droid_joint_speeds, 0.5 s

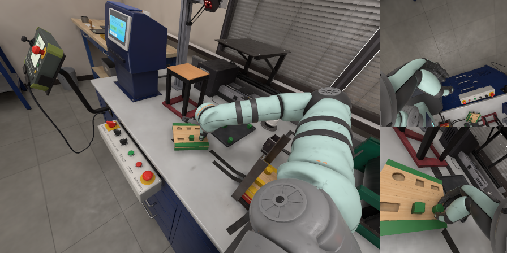R joints 54 103 -61 125 82 -92 148, 429 -465 48, 4 4 -100, 37 -93 -3, 15, tips 12 25 104, 20 54 105, 5 51 104. L joints 30 135 -20 69 -65 126 -121, 400 480 420, 43 -81 -41, 20 -36 91, 21, tips 13 -23 104, 21 -56 105, 6 -56 105. Torso joints 175. Base. Head -43 32. Camera 170 -61 499, 49 -58 -65, -67 -73 15

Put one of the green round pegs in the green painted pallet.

[0.00, 0.00, 0.00, 0.00, 0.00, 0.00, 0.00, 0.75, -0.003, -0.023, 0.006, 0.002, 0.019, 0.003, 0.000, 0.009, 0.003, 0.00, 0.00, 0.00, 0.00, 0.00, 0.00, 0.00, 0.74, 0.000, 0.000, 0.000, 0.000, 0.000, 0.000, 0.000, 0.000, 0.000, 0.000, 0.000, 0.000, 0.000, 0.00, 0.00]
